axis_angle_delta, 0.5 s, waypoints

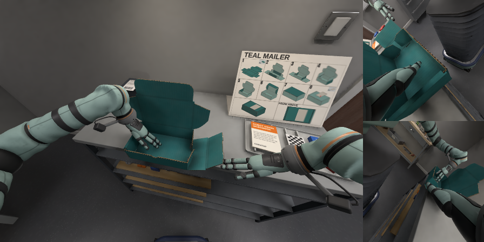R 344 -204 898, 1 1 -100, 34 94 1, 24, tips 47 87 62, 23 121 81, 4 127 88. L 492 176 864, 6 35 -93, 12 93 36, 25, tips 47 -87 63, 22 -121 81, 4 -129 85. Base. Head 0 31. Camera 206 -2 1271, 70 0 -71, 0 -100 0

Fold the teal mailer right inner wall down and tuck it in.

right position: 1.4 2.0 2.5; rotation: -0.71 0.40 0.58 1.9; gripper: 2.6; thumb: 0.0 0.0 0.0; index: 0.0 -0.1 0.0; middle: 0.0 0.3 -0.5
left position: 0.0 0.4 -0.8; rotation: 1.00 0.05 0.01 3.2; gripper: 1.0; index: 0.0 0.0 0.0; middle: 0.0 1.8 1.5
base: 0.0 0.0 0.0
head: -0.1 0.0
